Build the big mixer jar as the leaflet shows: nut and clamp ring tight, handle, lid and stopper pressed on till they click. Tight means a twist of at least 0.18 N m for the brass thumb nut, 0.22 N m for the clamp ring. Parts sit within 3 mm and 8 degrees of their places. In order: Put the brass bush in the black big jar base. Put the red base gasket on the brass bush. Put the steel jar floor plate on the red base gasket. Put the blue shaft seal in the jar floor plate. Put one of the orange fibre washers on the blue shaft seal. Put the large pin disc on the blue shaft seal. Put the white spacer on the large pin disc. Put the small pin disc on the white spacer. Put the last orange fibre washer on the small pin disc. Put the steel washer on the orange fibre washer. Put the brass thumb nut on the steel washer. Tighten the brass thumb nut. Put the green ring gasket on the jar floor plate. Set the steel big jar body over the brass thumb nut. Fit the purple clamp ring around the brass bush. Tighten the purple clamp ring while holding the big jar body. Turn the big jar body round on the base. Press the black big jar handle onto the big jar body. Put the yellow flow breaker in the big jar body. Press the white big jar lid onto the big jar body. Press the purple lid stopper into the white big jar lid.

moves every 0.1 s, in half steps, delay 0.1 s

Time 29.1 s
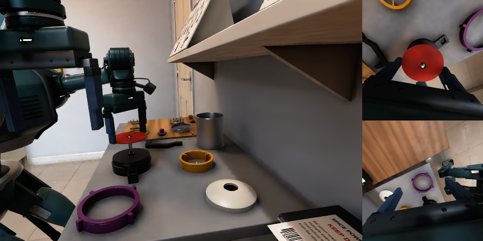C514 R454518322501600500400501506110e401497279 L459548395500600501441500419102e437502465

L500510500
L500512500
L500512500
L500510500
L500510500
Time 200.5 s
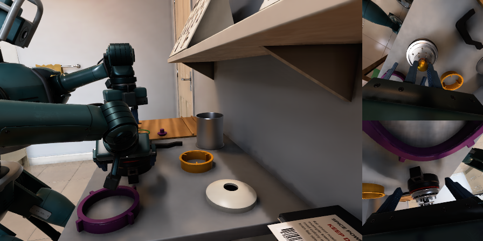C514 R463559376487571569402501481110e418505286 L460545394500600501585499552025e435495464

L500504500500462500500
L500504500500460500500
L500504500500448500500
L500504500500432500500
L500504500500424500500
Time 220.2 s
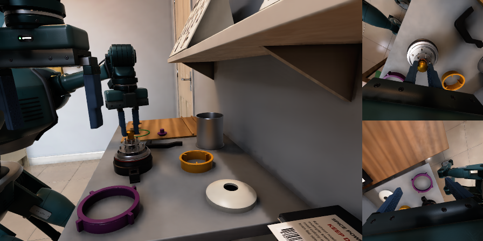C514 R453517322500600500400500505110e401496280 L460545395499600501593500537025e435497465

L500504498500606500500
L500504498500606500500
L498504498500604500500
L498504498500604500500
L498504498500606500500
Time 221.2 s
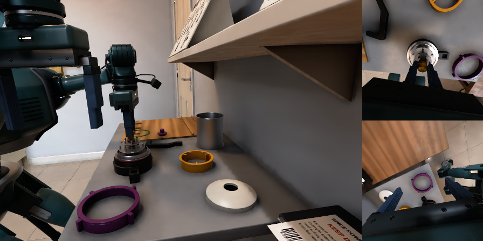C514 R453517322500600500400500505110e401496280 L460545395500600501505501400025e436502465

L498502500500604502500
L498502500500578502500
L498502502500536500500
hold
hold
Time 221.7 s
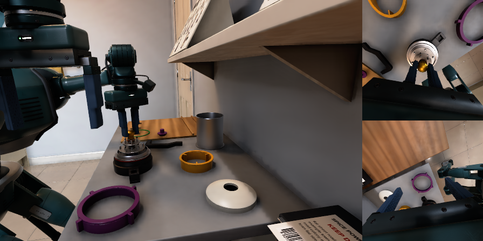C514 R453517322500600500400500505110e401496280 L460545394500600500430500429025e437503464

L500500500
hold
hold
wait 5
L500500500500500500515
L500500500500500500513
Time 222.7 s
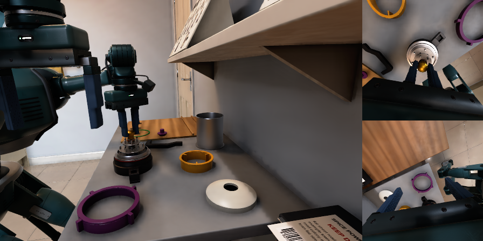C514 R453517322500600500400500505110e401496280 L460545394500600500429500430025e437503464

hold
hold
hold
L500500500500488500500
L498500502500472500500
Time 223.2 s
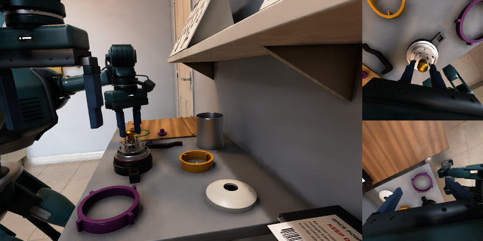C514 R453517322500600500400500505110e401496280 L460545395500600500430500429038e437503464

L498500502500446500500
L500500500500418500500
L500500500500402500500
L500500500500398500500
L500500500500398500500
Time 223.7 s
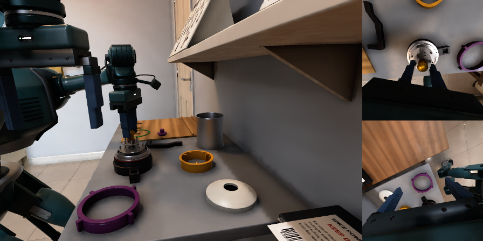C514 R453517322500600500400500505110e401496280 L460546395500600501491501400038e436502465

L500500500500400500500
L500500500500400500500
L500500500500398500500
L500500500498398500500
L500500500498398500500
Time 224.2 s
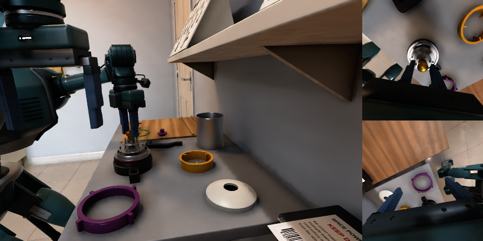C514 R453517322500600500400500505110e401496280 L460546395500600501578501437038e436500465

L500500500500398500500
L500500500500398500500
L500500500500398500500
L500500500500398500500
L500500500500400500500
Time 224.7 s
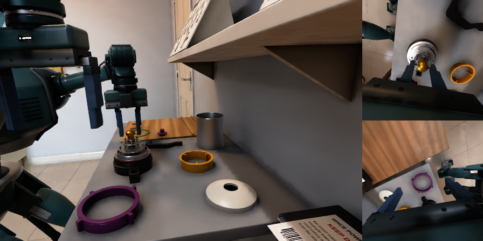C514 R453517322500600500400500505110e401496280 L460546395500600501595500530038e436498465

L500500500500400500500
L500500500500398500500
L500500500500398500500
L500500500500398500500
L500500500500398500500
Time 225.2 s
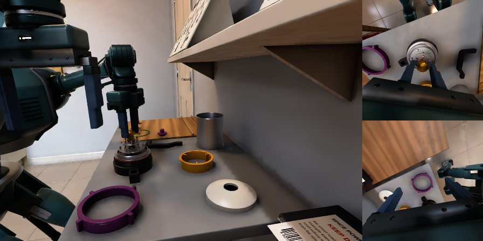C514 R453517322500600500400500505110e401496280 L460546395500600501529499596038e435495465

L500500500500398500500
L500500498500398502500e492478498
L500500498500400500500
L500498500500400500500
L500500500500398500500
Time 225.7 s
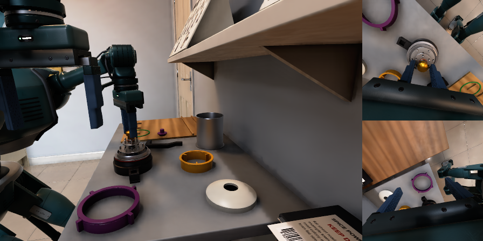C514 R453517322500600500400500505110e401496280 L460546395499600501437499577038e433490464

L500500500500400500500
L500500500500430500500
L498500502500470500500
L500500500
L500500500500502500462
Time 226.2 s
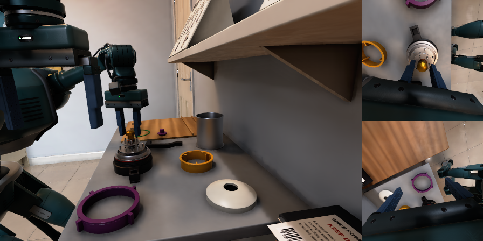C514 R453517322500600500400500505110e401496280 L460546395499600501403499526038e432486464

L500500500
hold
hold
hold
L500502500500510500500
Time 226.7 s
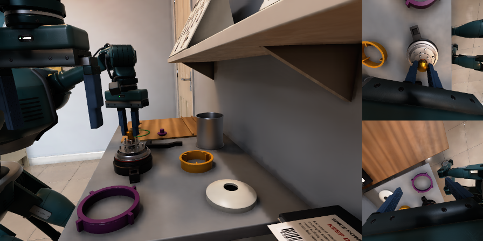C514 R453517322500600500400500505110e401496280 L460546395499600501404499527025e432486464

L500504500500526500500
L500504500500554500500
L500506500500582500500
L500506500500594500500
L500504500500598500500
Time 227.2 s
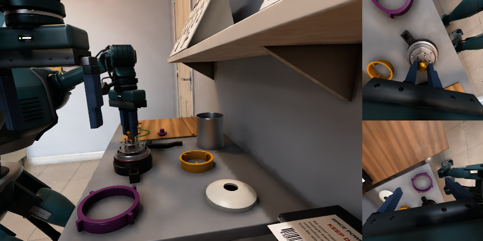C514 R453517322500600500400500505110e401496280 L460546395499600501428499569025e433488464

L500504500500600500500
L500504500500600500500
L500504500500600500500
L500504500500600500500
L500504500500598500500
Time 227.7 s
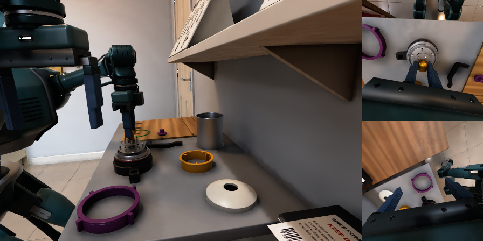C514 R453517322500600500400500505110e401496280 L460546395499600501514499599025e434493465

L500504500500598500500
L500504500500600500500
L500504500500600500500
L500504500500600500500
L500504500500598500500
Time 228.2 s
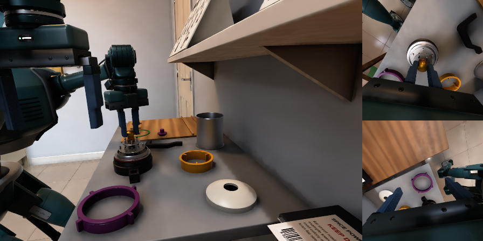C514 R453517322500600500400500505110e401496280 L460546395500600501588500547025e435496465

L500504500500580500500
L500504500500556500500
L500504500500542500500
L500504500500538500500
L500504500500536500500
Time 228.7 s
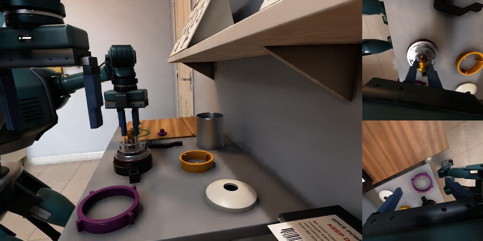C514 R453517322500600500400500505110e401496280 L460546395500600501599500488025e436499465

L500504500500536500500
L500504500500538500500
L500504500500538500500
L500504500500538500500
L500504500500536500500
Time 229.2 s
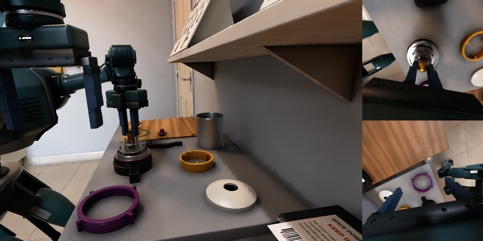C514 R453517322500600500400500505110e401496280 L460546395500600501589501455025e436500465

L500504500500536500500
L500504500500538500500
L500504500500538500500
L500504500500536500500
L500504500500536500500
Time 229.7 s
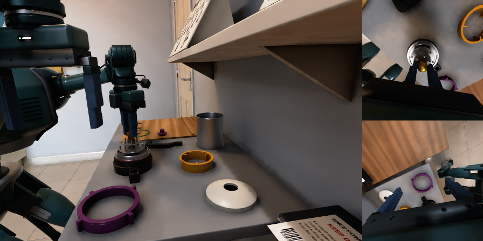C514 R453517322500600500400500505110e401496280 L460546395500600501568501427025e436500465

L500504500500538500500
L500504500500538500500
L500504500500536500500
L500504500500536500500
L500504500500538500500
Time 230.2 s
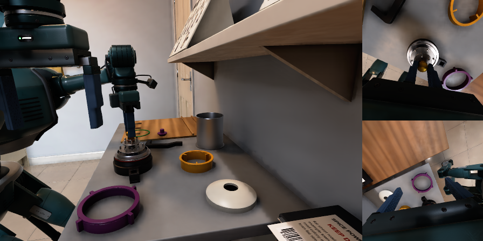C514 R453517322500600500400500505110e401496280 L460546395500600501539501408025e436501465

L500504500500538500500
L500504500500536500500
L500504500500536500500
L500504500500538500500
L500504500500538500500
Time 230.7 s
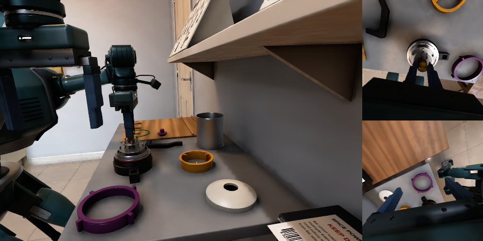C514 R453517322500600500400500505110e401496280 L460546395500600501505501400025e436502465

L500504500500536500500
L500504500500536500500
L500504500500538500500
L500504500500538500500
L500504500500538500500
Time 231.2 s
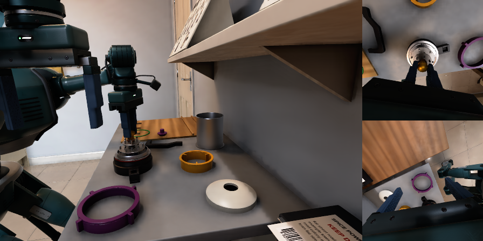C514 R453517322500600500400500505110e401496280 L460546395500600501471500404025e437503465

L500504500500538500500
L500504500500536500500
L500504500500526500500
hold
hold
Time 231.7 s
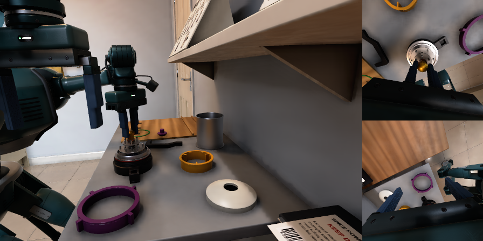C514 R453517322500600500400500505110e401496280 L460546395500600501445500417025e437503464

L500504500500500500515
L500504500500500500513
hold
hold
hold
L500498500500490500500
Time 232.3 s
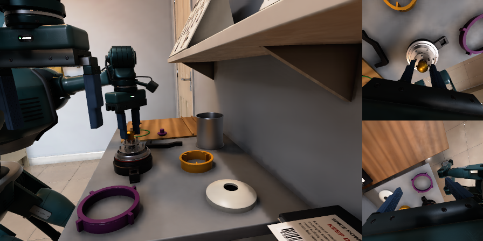C514 R453517322500600500400500505110e401496280 L460546395500600501445500417038e437504465

L500496500500474500500
L500496500500446500500
L500498500500416500500
L500500500500402500500
L500500500500400500500
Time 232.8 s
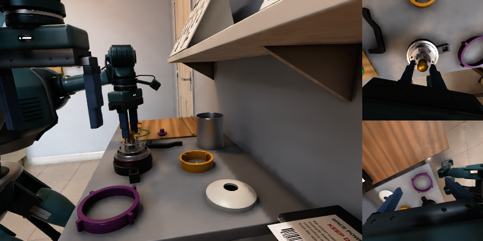C514 R453517322500600500400500505110e401496280 L460546395500600501482501402038e436502465

L500500500500400500500
L500500500500398500500
L500500500498398500500
L500500500498398500500
L500500500500398500500
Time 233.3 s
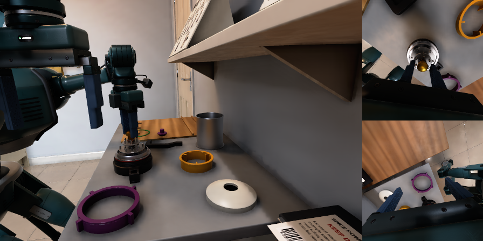C514 R453517322500600500400500505110e401496280 L460546395500600500571500430038e436500465

L500500500500400500500
L500500500500430500500
L500500500500472500500
hold
L500500500500500500462
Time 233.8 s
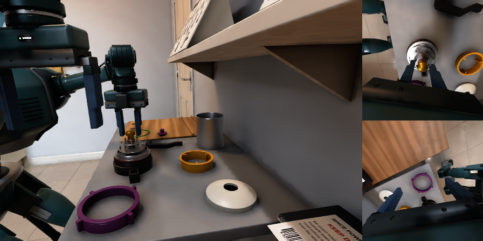C514 R453517322500600500400500505110e401496280 L460546395500600501600500493038e436499465

hold
hold
hold
L500500500500502500500
L500500500500512500500
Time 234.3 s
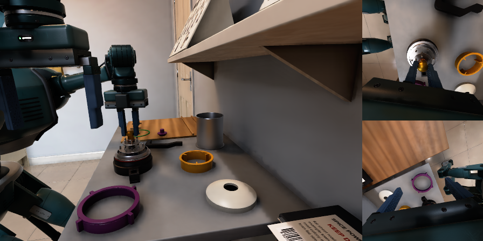C514 R453517322500600500400500505110e401496280 L460546395500600501600500494025e436499465

L500504500500526500500
L500504500500534500500
L500504500500538500500
L500504500500538500500
L500504500500538500500
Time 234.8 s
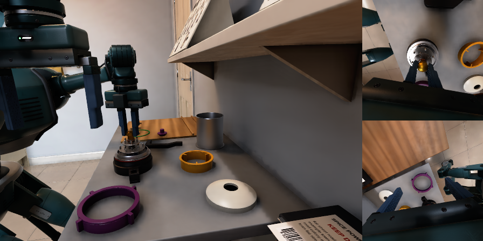C514 R453517322500600500400500505110e401496280 L460546395500600500596500471025e436499465

L500504500500530500500
L500500500500496500500
hold
hold
L500500500500498500500
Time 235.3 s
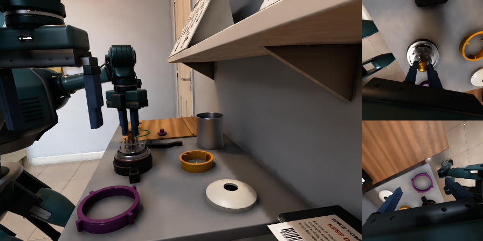C514 R453518322500600500400500505110e401496280 L460546395500600500591500459025e436500465

hold
L500500500500500500500
L500502500500514500500
L500504500500530500500
L500504500500538500500
L500504500500538500500
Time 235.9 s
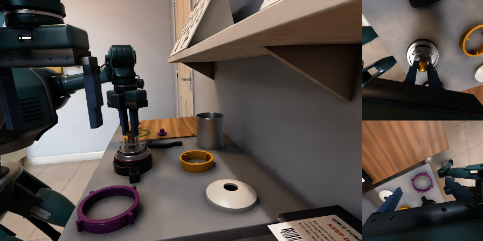C514 R453517322500600500400500505110e401496280 L460546395500600500585500447025e436500465

L500504500500524500500
hold
hold
L500504500500518500500
L500504500500534500500
